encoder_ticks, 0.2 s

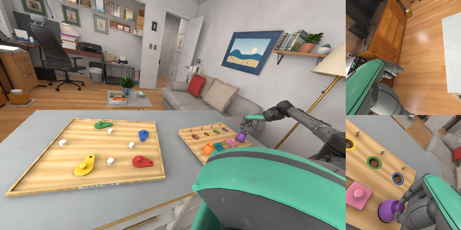R joints 91 130 -86 57 126 -66 -51, 90 -818 100, -6 1 -100, 89 -46 -6, 6, tips 15 31 124, 16 60 125, 6 45 63, -10 42 56, -22 42 51. L joints 126 55 -53 109 89 -116 51, 448 220 385, 0 0 -100, -100 0 0, 96, tips 15 12 123, 21 -106 124, 4 -106 125, -13 -107 122, -28 -104 102. Torso joints 150. Base. Head -55 20. Camera 179 -77 414, 43 -77 -47, -79 -57 21
3086,3529,1072,2701,3479,1302,1466,6,15,31,124,16,60,125,6,45,63,-10,42,56,-22,42,51,3487,2671,1443,3285,3060,733,2627,96,15,12,123,21,-106,124,4,-106,125,-13,-107,122,-28,-104,102,150,0,0,2048,1420,2279

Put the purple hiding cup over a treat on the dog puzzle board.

3080,3528,1055,2703,3495,1317,1459,0,16,42,121,16,51,123,6,45,62,-11,42,56,-22,42,51,3485,2671,1443,3286,3060,734,2627,96,15,12,123,21,-106,124,4,-106,125,-13,-107,122,-28,-104,102,151,0,0,2048,1420,2279
